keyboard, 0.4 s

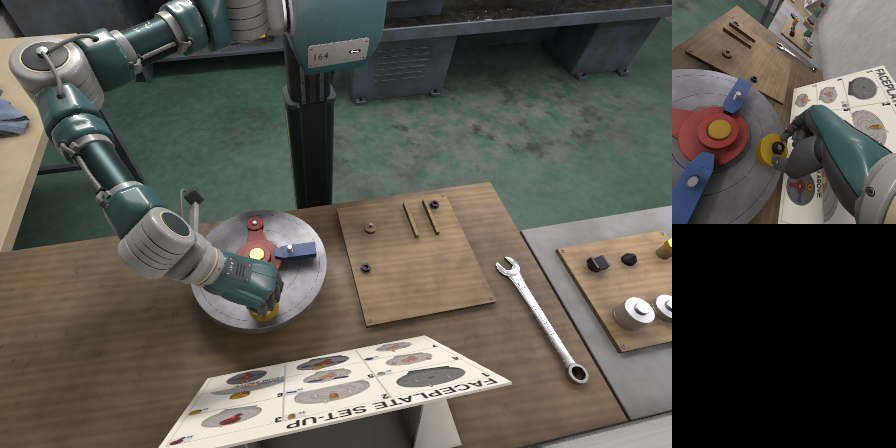R -119 621 284, 0 100 0, 100 0 0, 14, tips 15 27 124, 15 67 125, 7 43 74, -10 41 66, -22 40 58. Base. Camera 734, 2 82 58, 100 -2 0

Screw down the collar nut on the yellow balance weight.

> q48 x2 thumb 0 3 0 index 0 -2 0
